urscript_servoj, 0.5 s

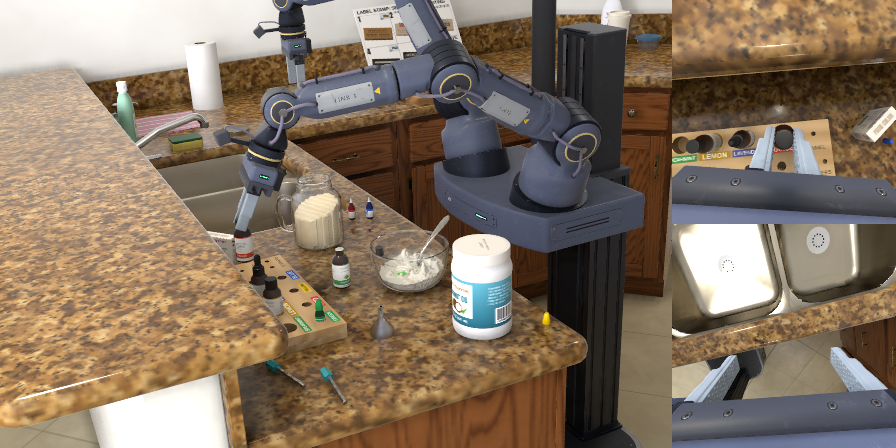R joints -7 21 -66 75 8 79 -46, 357 -550 239, 0 0 -100, -17 -99 0, 110. L joints -7 60 8 41 -29 59 4, 745 133 157, 41 -7 -91, -19 -98 -1, 20. Torso joints 585. Base. Camera 1157 1596 732, -35 -86 -37, -91 40 -7
servoj([-0.1205, 0.3700, -1.1599, 1.3127, 0.1394, 1.3767, -0.7975]) # right
rq_move(0) # right
servoj([-0.1150, 1.0415, 0.1326, 0.7215, -0.5004, 1.0301, 0.0740]) # left
rq_move(208) # left
set_torso([0.585])
set_base([0.000, 0.000, 0.0000])

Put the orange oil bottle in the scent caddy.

servoj([-0.0945, 1.0597, 0.1229, 0.7800, -0.5041, 0.9493, 0.0847]) # left
rq_move(255) # left
set_base([0.000, 0.000, -0.0002])
